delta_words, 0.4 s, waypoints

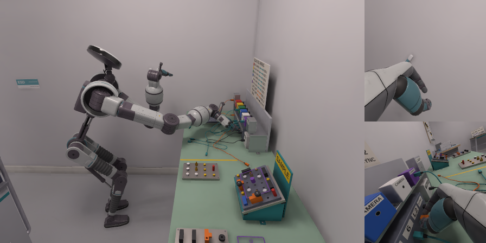R 401 732 1509, 81 58 -8, -10 0 -100, 1, tips 23 44 153, 24 74 155, 9 56 78. L -123 353 1835, 74 31 60, 60 11 -79, 9, tips 21 -37 153, 23 -79 155, 9 -54 93. Base. Camera 786, -1 40 92, 100 4 0

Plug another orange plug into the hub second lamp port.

R left 13 down 3 tipaway 0 open 4t500499500i500502500m500499507 L right 0 close 1t500500500i500500500m500500500 B500500500
